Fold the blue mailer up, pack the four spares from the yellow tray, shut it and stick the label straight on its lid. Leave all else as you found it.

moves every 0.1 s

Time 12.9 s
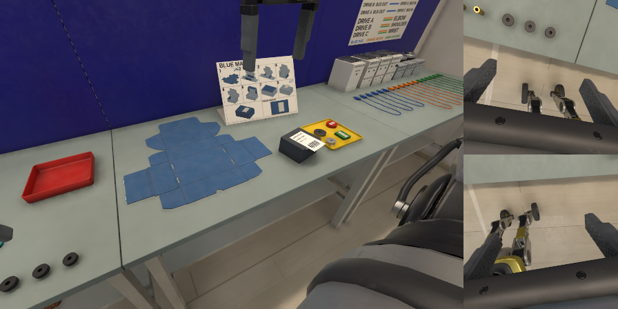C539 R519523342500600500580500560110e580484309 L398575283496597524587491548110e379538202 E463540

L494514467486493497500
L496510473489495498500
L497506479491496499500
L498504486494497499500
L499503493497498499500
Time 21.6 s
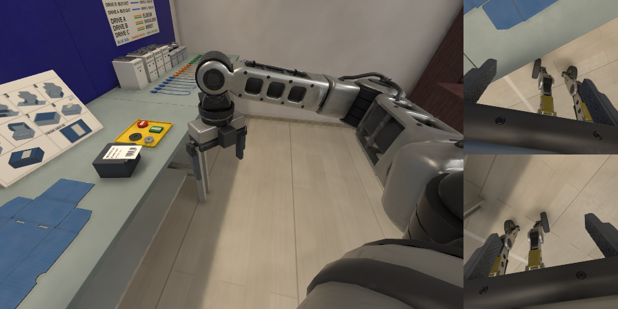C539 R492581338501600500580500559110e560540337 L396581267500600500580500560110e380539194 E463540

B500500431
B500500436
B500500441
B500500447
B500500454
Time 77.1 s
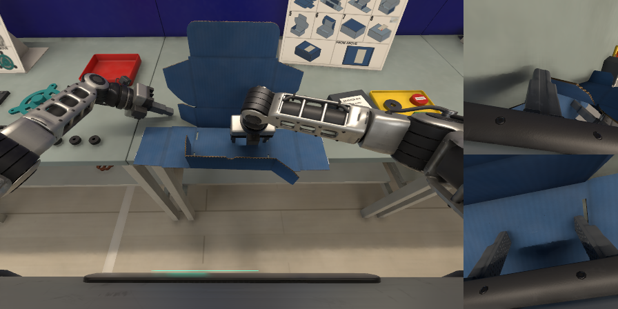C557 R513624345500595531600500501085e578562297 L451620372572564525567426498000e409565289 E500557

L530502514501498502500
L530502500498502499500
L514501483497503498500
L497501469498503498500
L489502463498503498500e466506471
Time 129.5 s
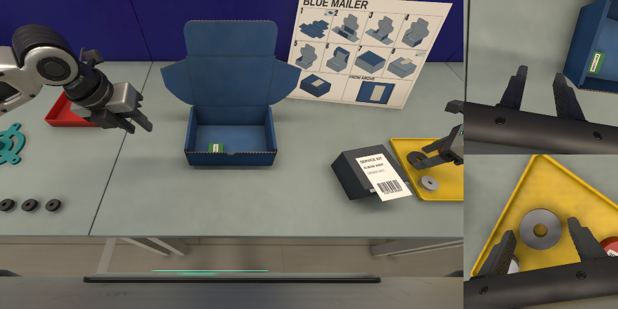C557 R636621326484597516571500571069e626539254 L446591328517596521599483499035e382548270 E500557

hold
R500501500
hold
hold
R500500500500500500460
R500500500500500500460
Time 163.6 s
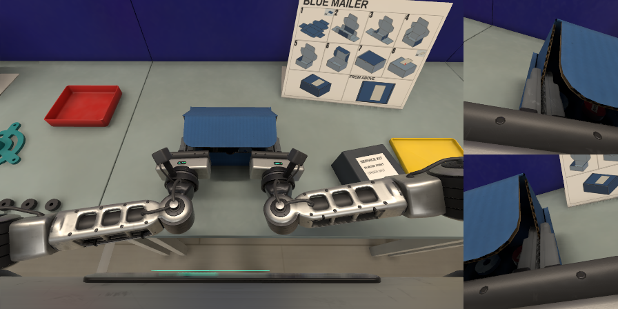C557 R525599332503510599600504497002e592572281 L473599333498510599600496502017e404582262 E500557

L500500501500500501528
hold
L499500499
L499499487
L496498475499500500500
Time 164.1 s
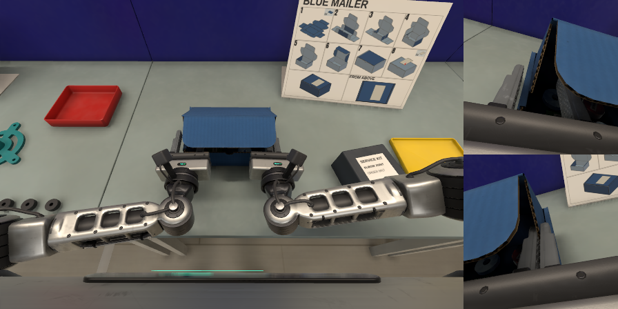C557 R524599332503510599600504497002e592572281 L473599330498510599600497502045e404583261 E500557

L486497476496501498500e481490489
L475496485493502496500
L469494500487504494500
L469491511482506493500
L476488515480509496500
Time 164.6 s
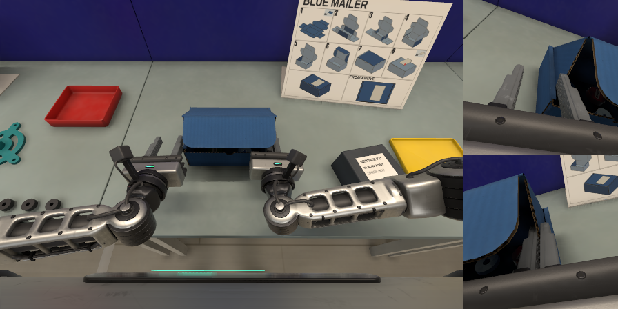C557 R524599332502510599600503497002e592572281 L462596325504526596599490498045e387569257 E500557

L485486514480512500500
L493484511482514503500
L497483508485515506500
L500484507486517508500
L502484506487518509500
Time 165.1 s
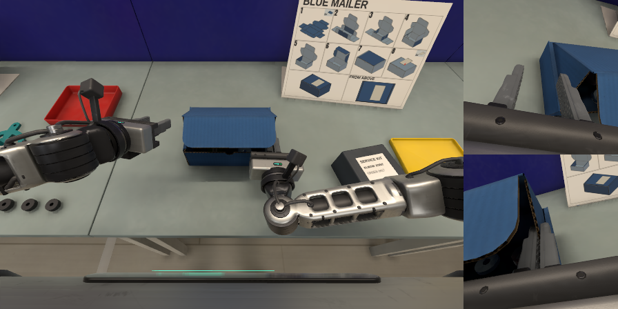C557 R524599332503510600600503497002e592572281 L456587331526559577596492474045e377546259 E500557

L503484505488517509500
L505484504488517509500
L508485501489519510500
L511487499491520510500
L516488497494520510500e511491524
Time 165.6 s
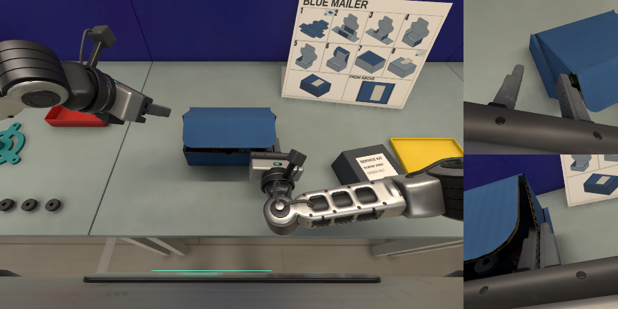C557 R524599332503510600600503497002e592572281 L460578333536578552582501443045e378538268 E500557

L519490495496521510500
L522493494497521511500
L523494494498521510500
L524494494499521510500
L524495494500521510500
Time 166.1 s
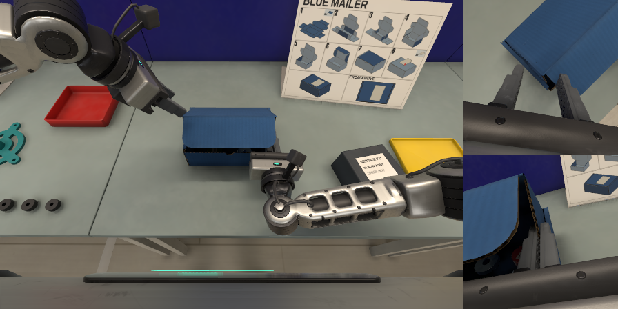C557 R524599332502510600600503497002e592572281 L472573330536587533552511415045e386535282 E500557

L525497493500521509500
L525500493501521509500
L526507493503521509500
L527513493504520508500
L523518496503517506500e520503515
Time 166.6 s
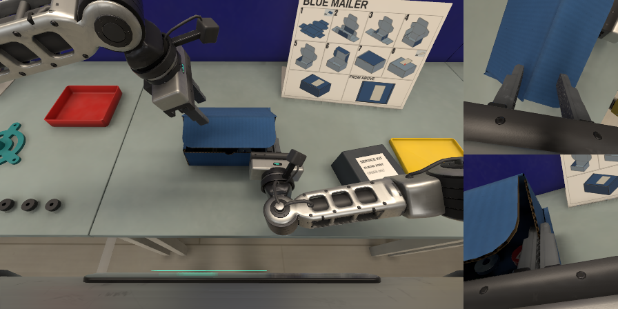C557 R524599332502510600600503497002e592572281 L486576326532592523512520403045e400535295 E500557

L517520499502512504500
L508516501502506502500
L502510502501502500500
L499504502
hold
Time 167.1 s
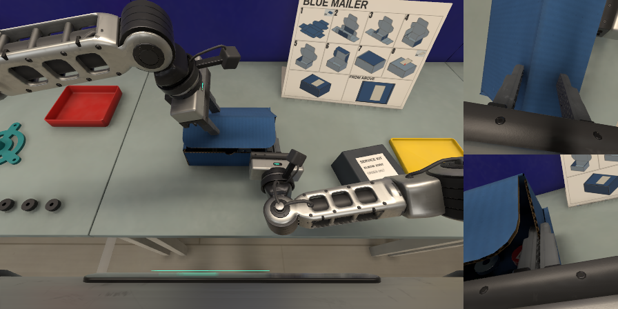C557 R524599332502510600600503497002e592572281 L490583326531593521499522403045e404537297 E500557

hold
hold
R500502501499500500540
R500502501499500500540
R500501501499500500540
R501500501499500500540
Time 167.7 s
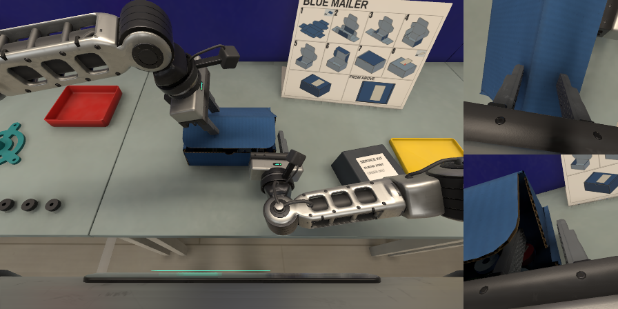C557 R524600332502510599600503497042e592572281 L490583326531593521500522403045e403537297 E500557

R501500500500500500540
R500500500500500500540
R500500500500500499540
R500500501500500500540
R500500501500500500528
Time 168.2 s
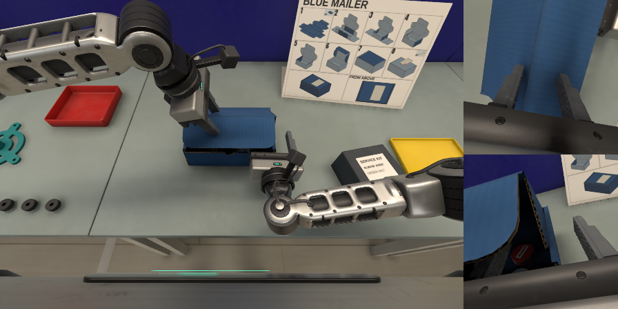C557 R524600332502511599600503498093e592572281 L490583326531593521500522403045e403537297 E500557

hold
hold
hold
R500499492
R499497479
R507497473499500500500e508501492
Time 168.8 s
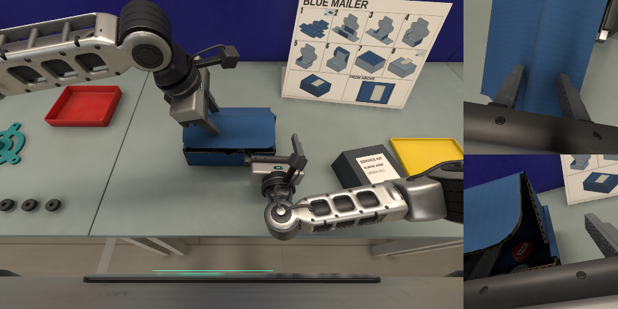C557 R524599328502511599600503498110e592573280 L490583326531593521500522403045e403537297 E500557

R522497477497499501500e522491489
R537498488493499502500e539477485
R547497499488498503500e550462480
R544495509483498504500e549452480
R533493514479498505500
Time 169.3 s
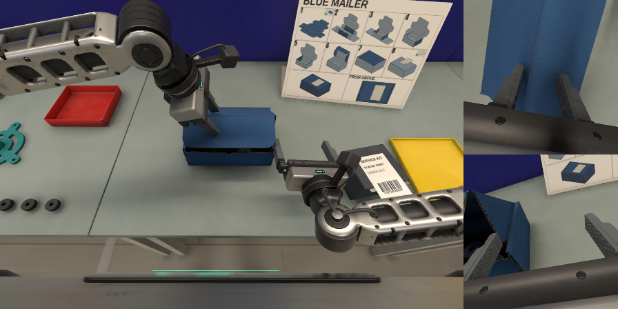C557 R543597324498529596600507500110e613557271 L490582326531593521500522403045e403537297 E500557

R522491517477498505500
R513490520477498504500 L500501500
R506490523477498502500
R502491525477498500500
R498491527477497499500e492475523
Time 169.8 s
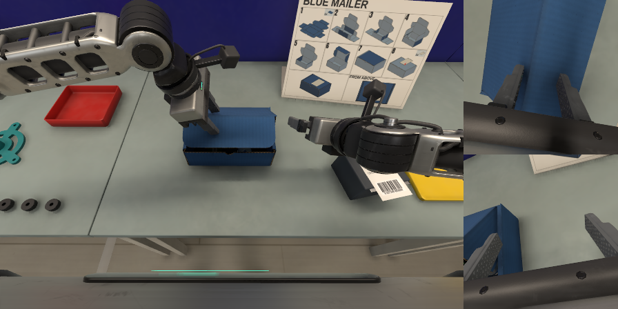C557 R550592335493566575599512499110e620539270 L490582326531593521500522403045e403537297 E500557

R494491530476497498500
R487494533476498498500
R476501537478498498500
R468507539480498498500
R465510540482499498500
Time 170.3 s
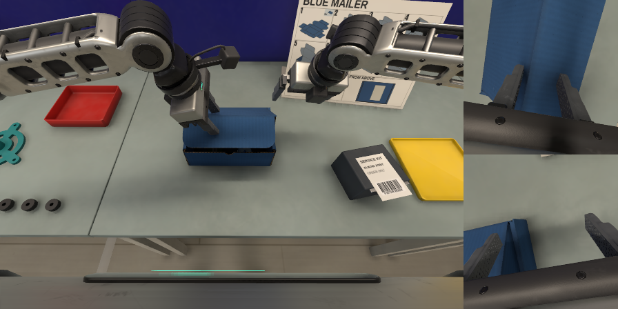C557 R542590353493589545600508499110e604531292 L490583326531593521500522403045e403537297 E500557

R465511538484499498500
R466513532486499498500
R466515526488499498500
R465520513492500498500
R464525501496500497500e456508509
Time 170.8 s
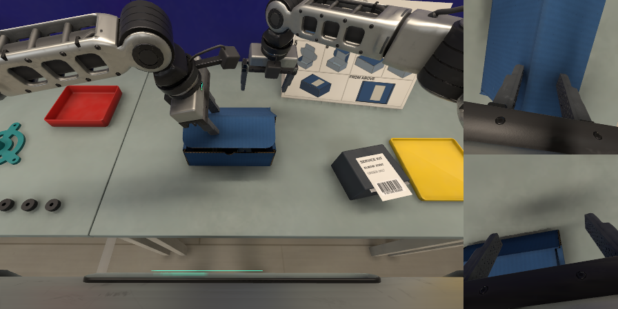C557 R523596371495598518600505500110e571535308 L490583326531593521500522403045e403537297 E500557

R465529494498500497500
R466528492499500497500
R473522492499500498500
R482514495499500499500
R492507498
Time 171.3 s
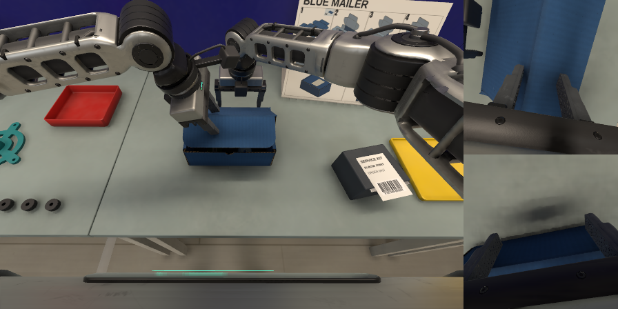C557 R505610367500599514600500500110e554540309 L490582326531593521500522403045e404537297 E500557

hold
hold
hold
R500501496499500500500 L500500500501500500500
R500502491 L499501500504500500500
R500502489498501499500 L499503501509500500500
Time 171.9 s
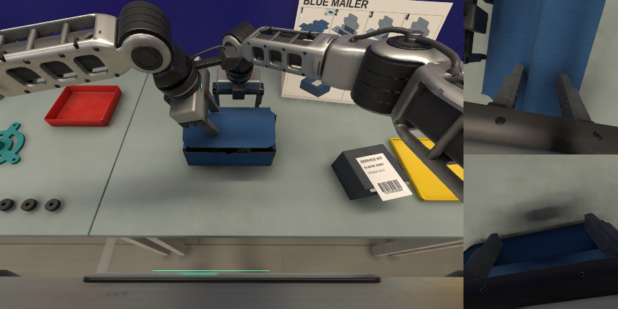C557 R504610365500599513600500500110e555541309 L490582326531592524499525403045e403537297 E500557

R500502490497501499500 L499505502513500500500
L500506503515500500500
R499501498 L501507505515500500500
L501509508
L500511510502500500500
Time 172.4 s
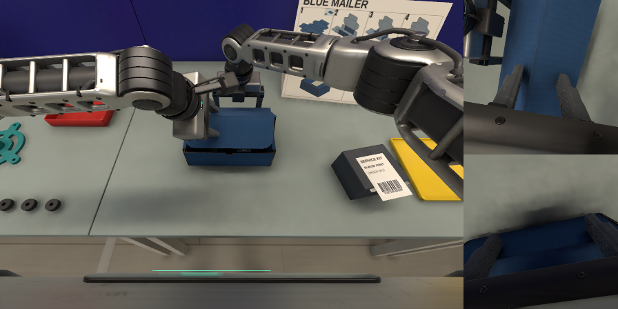C557 R504611363501599511600499499110e555541309 L490586328531584544499547411045e402541295 E500557

L500512507502500500500
L500513501505500500500
L500513498509500500500
L499513497511500500500
L499514496512500500497
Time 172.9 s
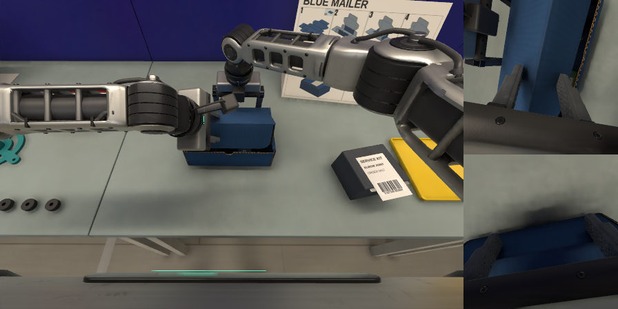C557 R504611363501599510600499499110e555541309 L490592329531578554499557418045e401546293 E500557

L500513496512500500509
L500510497509500500500e501510496
L501506498506500500500
hold
hold
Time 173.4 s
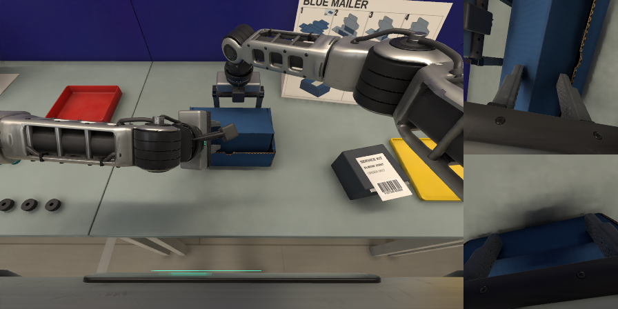C557 R504611363501599510600499499110e555541309 L490596327531570565499568427045e401551291 E500557

L500501500500500500500
hold
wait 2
R500482503 L500501499493500500521
R502463507501499501500 L500501498486500500500
R513456505503496504500 L500499498484500500500
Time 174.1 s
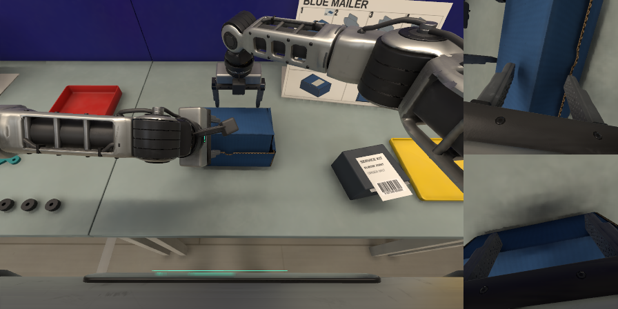C557 R504603364500599511600500499110e556537310 L490597326531576557499560420066e401549292 E500557

R527461500505493507500e551480497 L501499497484500500500
R540464497507490510500e565483490 L501499497484500500500
R546468494508488510500e570488480 L500500497484500500500
R544473493510485506500 L500501496484500500500
R539479493510483501500 L500503495484500500500
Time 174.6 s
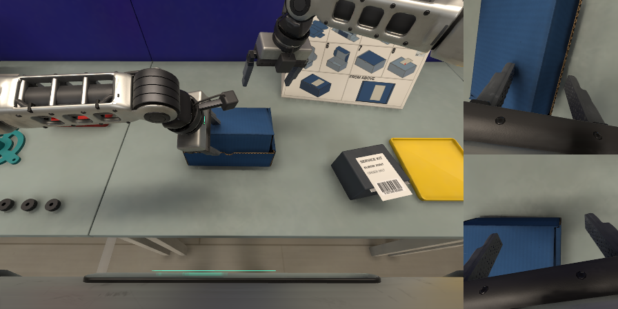C557 R522585363484596522598513517110e589529302 L490596325531589534499536407067e402544295 E500557

R530487494510483495500 L500510495485500500500
R523494495511483489500 L500516495487500500500
R518497495511483487500 L500518497492500500500
R516498495511483486500 L500517498496500501500
R514499495511484485500 L500513499498500501500
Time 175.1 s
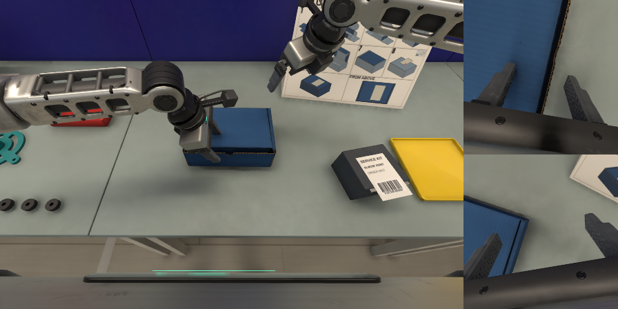C557 R537580359490592538584488552110e601527295 L490603323531594514499515401066e404546295 E500557

R513499496511484485500 L500509499
R514500496510484485500 L500505499499500500500
R513500496510485486500 L500499500
R513499496511485486500e510495491 L497483501499497499500e500499500
R512498495511484485500 L493468503499494498500e491484499
